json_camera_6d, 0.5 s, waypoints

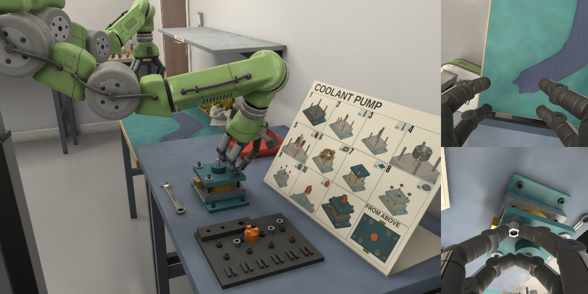R 33 38 923, -25 76 60, -72 26 -64, 8, tips 18 -12 146, 18 11 146, -18 6 143, -18 -5 143. L -277 -252 1446, 1 93 38, 86 -20 47, 55, tips 19 35 146, 18 -36 146, -18 -35 147, -18 35 146. Base. Camera 481, -1 -93 -38
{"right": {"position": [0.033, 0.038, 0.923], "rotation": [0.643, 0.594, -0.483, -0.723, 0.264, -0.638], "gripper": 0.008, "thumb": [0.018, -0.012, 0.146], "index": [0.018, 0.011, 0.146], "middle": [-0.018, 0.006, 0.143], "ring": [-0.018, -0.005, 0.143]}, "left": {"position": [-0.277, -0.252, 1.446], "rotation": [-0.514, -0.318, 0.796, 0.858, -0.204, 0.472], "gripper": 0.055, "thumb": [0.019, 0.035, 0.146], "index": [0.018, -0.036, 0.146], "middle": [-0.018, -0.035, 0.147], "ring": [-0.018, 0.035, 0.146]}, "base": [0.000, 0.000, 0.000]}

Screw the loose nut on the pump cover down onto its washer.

{"right": {"position": [0.048, 0.037, 0.924], "rotation": [-0.334, 0.673, -0.660, -0.931, -0.126, 0.343], "gripper": 0.000, "thumb": [0.018, 0.001, 0.140], "index": [0.018, -0.007, 0.138], "middle": [-0.018, -0.005, 0.138], "ring": [-0.018, 0.006, 0.138]}, "left": {"position": [-0.276, -0.252, 1.446], "rotation": [-0.514, -0.319, 0.796, 0.858, -0.204, 0.472], "gripper": 0.055, "thumb": [0.019, 0.035, 0.146], "index": [0.018, -0.036, 0.146], "middle": [-0.018, -0.035, 0.147], "ring": [-0.018, 0.035, 0.146]}, "base": [0.000, 0.000, 0.000]}
